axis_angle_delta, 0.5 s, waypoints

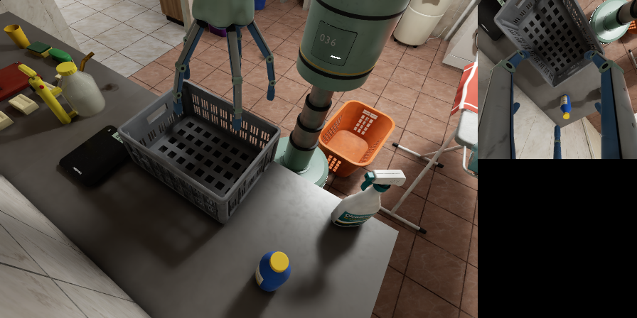R 656 -55 406, 10 3 -99, 2 100 3, 177, tips 0 -95 192, 90 -29 192, 55 76 192, -55 76 192, -90 -29 192. Camera 958 184 735, -48 -31 -82, -57 82 3

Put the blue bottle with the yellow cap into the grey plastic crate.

position: 4.9 11.3 -4.2; rotation: 0.22 -0.95 -0.24 13.3; gripper: 15.2; thumb: 0.0 1.5 -0.1; index: -1.4 0.4 -0.1; middle: -0.8 -1.1 -0.1; ring: 0.8 -1.1 -0.1; little: 1.3 0.4 -0.1
